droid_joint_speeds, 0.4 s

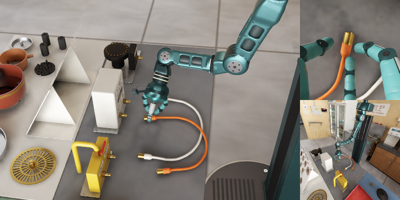R joints 14 11 77 43 -83 77, 485 -14 842, 21 1 -98, -15 -99 -4, 34, tips 0 -40 153, 16 9 153, -16 9 153. Torso joints 807. Base. Camera 363 1191 2070, 8 -72 -69, -100 -8 -3

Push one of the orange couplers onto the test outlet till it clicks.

[-0.10, 0.05, 0.10, -0.07, -0.33, 0.02, 0.77, 0.000, 0.003, 0.000, 0.000, 0.000, 0.000, 0.000, 0.000, 0.000, 0.000, 0.000, 0.000, 0.000]
